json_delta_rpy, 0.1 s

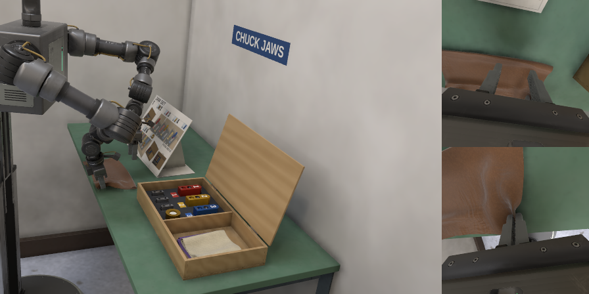R 305 29 17, 19 26 -95, 38 -91 -17, 3. L 409 161 109, 1 0 -100, 36 -93 1, 50. Base. Camera 562 -1684 880, 11 93 -35, 99 -8 12

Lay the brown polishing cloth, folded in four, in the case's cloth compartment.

{"right": {"position": {"x": -0.1, "y": 0.0, "z": 0.0}, "rotation": {"roll": 0.3, "pitch": -0.2, "yaw": -0.2}, "grip": 0.00}, "left": {"position": {"x": 3.5, "y": -8.0, "z": -4.5}}}
